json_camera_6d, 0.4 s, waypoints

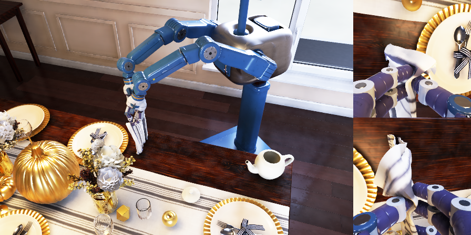R -194 -40 1512, 19 88 43, 94 -4 -34, 0, tips 0 -6 147, 12 8 148, -12 8 148. L -212 18 1452, -24 74 62, -94 -34 4, 0, tips 0 6 147, 12 -7 148, -12 -7 148. Camera 1220, -2 -73 -68
{"right": {"position": [-0.194, -0.040, 1.512], "rotation": [0.285, -0.470, 0.835, 0.939, -0.039, -0.342], "gripper": 0.000, "thumb": [0.000, -0.006, 0.147], "index": [0.012, 0.008, 0.148], "middle": [-0.012, 0.008, 0.148]}, "left": {"position": [-0.212, 0.018, 1.452], "rotation": [-0.242, 0.574, -0.782, -0.940, -0.340, 0.041], "gripper": 0.000, "thumb": [0.000, 0.006, 0.147], "index": [0.012, -0.007, 0.148], "middle": [-0.012, -0.007, 0.148]}}

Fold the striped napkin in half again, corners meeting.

{"right": {"position": [-0.217, -0.057, 1.503], "rotation": [0.278, -0.459, 0.844, 0.949, -0.004, -0.314], "gripper": 0.000, "thumb": [0.000, 0.011, 0.139], "index": [0.012, -0.005, 0.142], "middle": [-0.012, -0.005, 0.142]}, "left": {"position": [-0.235, 0.001, 1.442], "rotation": [-0.234, 0.562, -0.793, -0.927, -0.376, 0.006], "gripper": 0.000, "thumb": [0.000, -0.012, 0.138], "index": [0.012, 0.007, 0.141], "middle": [-0.012, 0.007, 0.141]}}
